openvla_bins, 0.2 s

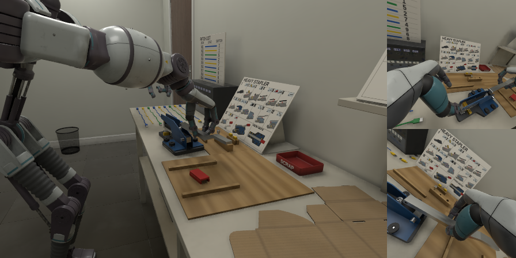R 26 8 884, 0 96 29, 88 -14 45, 17, tips 21 38 153, 29 75 155, 6 77 154. L -163 -175 1217, 21 88 -43, -95 9 -29, 34, tips 21 -20 153, 21 -95 154, 9 -55 93. Camera 385, 0 -96 -30

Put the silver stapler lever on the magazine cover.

126 128 131 127 128 127 6 128 128 128 128 128 128 128 128 128 128 128 128 128 128 128 74 128 128 128 128 128 128 128 128 128
